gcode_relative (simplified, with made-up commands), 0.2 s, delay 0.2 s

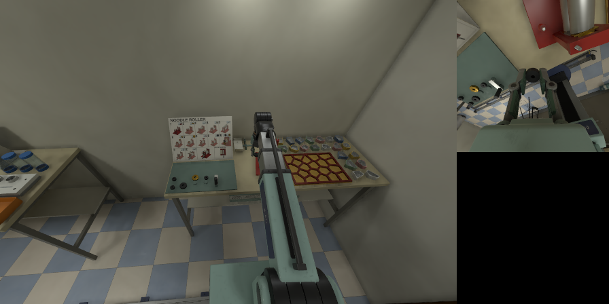R 641 -32 182, 0 0 -100, -49 -87 0, 25. Base. Camera 37 165 791, 72 -5 -69, -6 -100 0

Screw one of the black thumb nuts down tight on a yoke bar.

G91 G1 X-1.0 Y-20.1 Z0.0 A0.0 B0.0 C0.0 S15.2
